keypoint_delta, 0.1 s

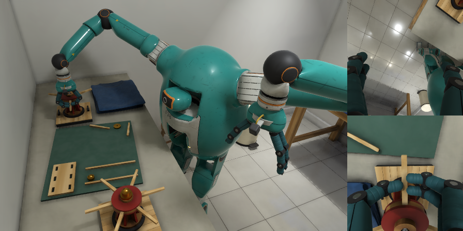R -491 673 1024, 0 100 -2, -93 -1 -37, 4, tips 0 -12 129, 12 10 130, -12 9 130. L 230 426 462, 0 100 0, -75 0 66, 126, tips 0 75 145, 12 -74 147, -12 -74 147. Base. Camera 792, 2 57 82, 100 -4 0

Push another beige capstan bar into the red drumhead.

R497500509496500499504500503t500509495i500495497m500492496 L500500500 B500500500
